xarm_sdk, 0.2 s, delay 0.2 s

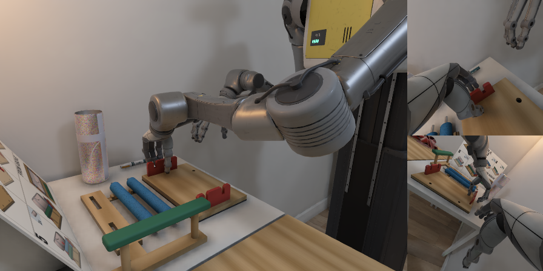R 369 -240 81, 9 3 -100, 93 34 10, 104, tips 9 -10 133, 25 112 135, 7 113 135, -11 113 131. L 559 -133 39, -9 -10 -99, -33 94 -6, 45, tips 13 -19 134, 25 -80 135, 7 -81 135, -11 -80 132. Base. Camera 635 615 351, -25 -93 -28, -97 26 1
right.set_servo_cartesian([369.2, -239.9, 80.9, 174.5, -0.1, 110.1])
right.set_gripper_position(850)
right.move_thumb(8.8, -9.9, 133.1)
right.move_index(24.9, 112.2, 134.9)
right.move_middle(6.5, 112.7, 135.3)
right.move_ring(-11.4, 113.1, 131.3)
left.set_servo_cartesian([559.3, -133.0, 39.1, -176.4, -6.7, -161.1])
left.set_gripper_position(369)
left.move_thumb(13.4, -19.2, 134.0)
left.move_index(24.6, -80.2, 135.3)
left.move_middle(6.6, -80.7, 135.1)
left.move_ring(-11.4, -80.4, 131.6)
base.move(0.0, 0.0, 0.0)

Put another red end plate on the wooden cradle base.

right.set_servo_cartesian([369.3, -240.0, 80.8, 174.5, -0.1, 110.1])
left.set_servo_cartesian([559.3, -132.7, 44.0, -176.4, -6.7, -161.1])
left.set_gripper_position(370)
left.move_thumb(13.3, -19.3, 134.0)
left.move_index(24.6, -80.8, 135.3)
left.move_middle(6.6, -81.7, 135.0)
left.move_ring(-11.4, -81.7, 131.8)
base.move(0.1, 0.0, 0.0)
